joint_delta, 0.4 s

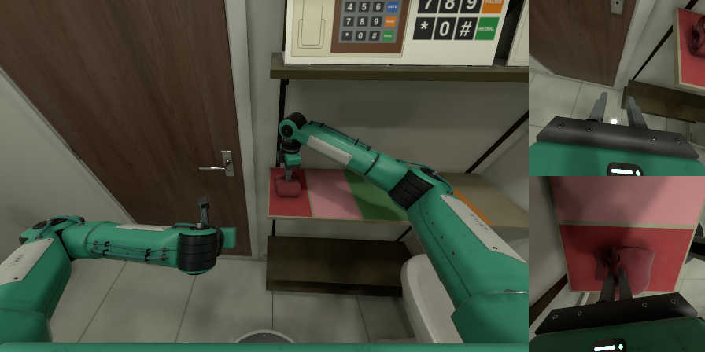R joints 76 22 -71 82 76 -102 137, 655 -91 1052, -3 -1 -100, -99 -16 3, 8. L joints 59 40 -83 144 24 -105 91, 434 130 1019, 64 0 -77, 0 -100 0, 36. Torso joints 723. Base. Head 0 42. Camera 140 1 1520, 74 0 -67, 0 -100 0

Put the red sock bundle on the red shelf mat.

R504488488463506506502499 B500500500 E501500
